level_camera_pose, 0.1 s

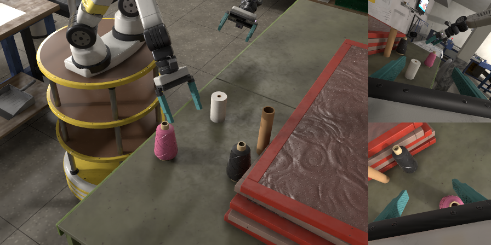R -1 953 1117, 33 83 -46, -81 0 -58, 105. L 200 923 1585, -38 7 -92, -91 -23 35, 110. Camera 1158, 0 67 75, 100 0 0
R500738529533583454419500442105 L550731646462507408409477535110

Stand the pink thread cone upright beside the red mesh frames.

R489737533529582451414500449105
